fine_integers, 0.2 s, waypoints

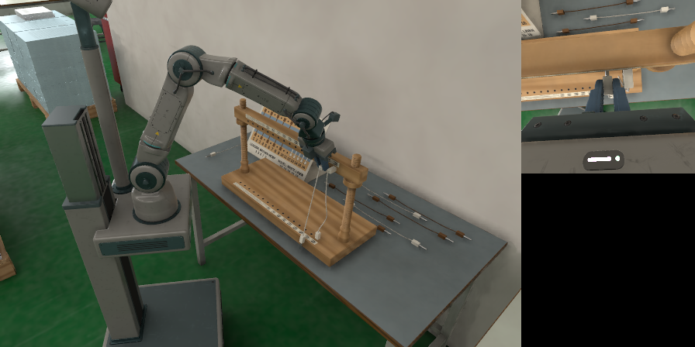R 614 -83 333, 34 22 -91, 52 -85 -1, 13. Base. Camera 285 -1073 977, 11 83 -55, 99 -13 0
61382,-8296,33301,-28526,-8068,-5990,1301,0,0,0

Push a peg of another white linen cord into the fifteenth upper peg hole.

62188,-7890,33486,-28493,-8019,-6215,0,8,0,4
